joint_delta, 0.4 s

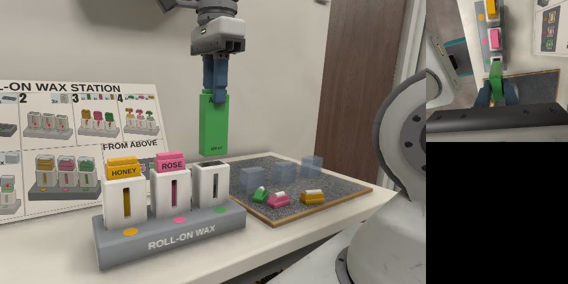R joints -2 -6 128 0 58 -79, 390 11 246, 0 0 -100, 99 -16 0, 23. Torso joints 480. Camera 27 303 261, 76 -61 -21, -62 -78 3

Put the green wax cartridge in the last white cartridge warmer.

R498504506502490500477
